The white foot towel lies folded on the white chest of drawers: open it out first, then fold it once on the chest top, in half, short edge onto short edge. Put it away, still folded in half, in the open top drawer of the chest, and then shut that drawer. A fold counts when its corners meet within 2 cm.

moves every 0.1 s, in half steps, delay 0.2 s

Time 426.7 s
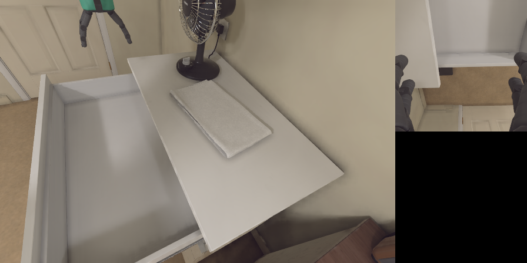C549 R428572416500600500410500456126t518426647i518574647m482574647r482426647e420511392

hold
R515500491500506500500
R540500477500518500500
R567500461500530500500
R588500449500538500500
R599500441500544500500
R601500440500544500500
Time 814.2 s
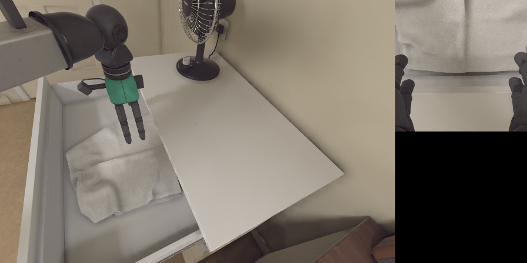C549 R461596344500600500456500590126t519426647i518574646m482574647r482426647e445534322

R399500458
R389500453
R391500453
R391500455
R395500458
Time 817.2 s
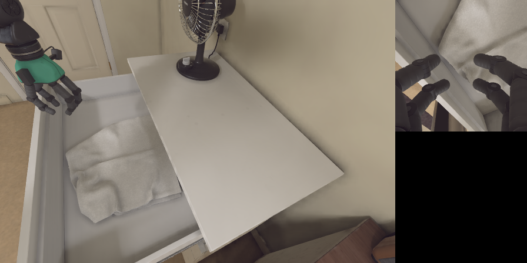C549 R413595352510599493598489483040t519468646i518524645m482524645r482476645e400534332

R501500518502538494500i500510502
R499500510502520498500
R500500502r500498500
hold
hold
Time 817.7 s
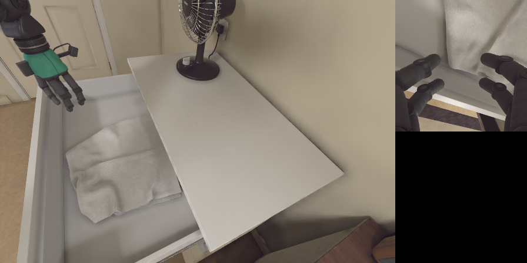C549 R413595357512599492584486447049t519467647i518532646m482533647r482468647e399534337

R500502500
R500508500e500508502
R500520500e500520502
R500534500e500534502
R500546500e500540500
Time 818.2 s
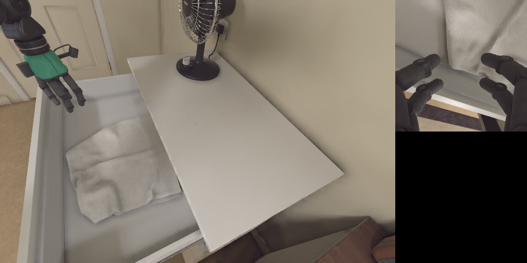C549 R413597356512599493584486447049t519467647i518532646m482533647r482467647e399536337

R500556500e502544500
R500556500e502544500
R500556500e500542500
R500556502e500542500
R500556500e500542502
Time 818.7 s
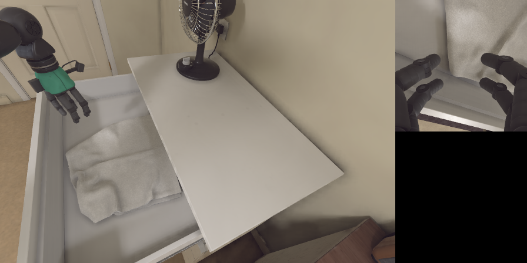C549 R413609356511599493584487447049t519467647i518532646m482533647r482467647e400548337

R500556500e500542500
R500554500e500542500
R500556500e500542500
R500552500e498542500
R500542500e496542502
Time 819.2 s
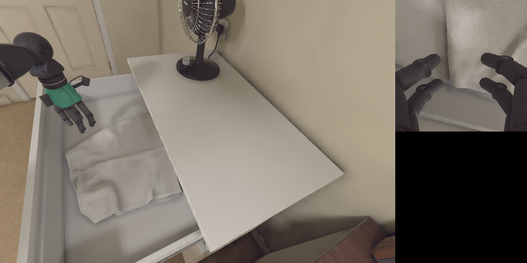C549 R413622357511599493584487447049t519467647i518532646m482533647r482467647e400561337

R500528500e496528502
hold
hold
R491498489t500502500i500498500m500497500r500503500
R482500479t500504499i500495499m500494499r500506499
